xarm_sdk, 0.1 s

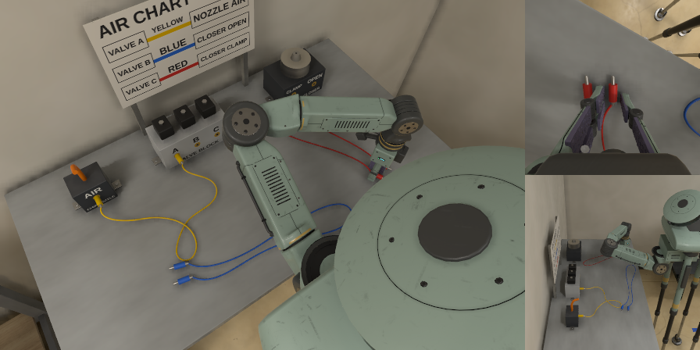R 419 -352 880, 0 0 -100, -43 90 0, 26. Base. Camera 154 213 1779, 41 -28 -87, -56 -83 1
arm.set_servo_cartesian([418.8, -352.3, 880.0, -180.0, 0.0, -154.7])
arm.set_gripper_position(184)
base.move(0.0, 0.0, 0.0)

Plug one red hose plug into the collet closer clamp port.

arm.set_servo_cartesian([418.8, -352.3, 879.9, -180.0, 0.0, -154.7])
arm.set_gripper_position(46)
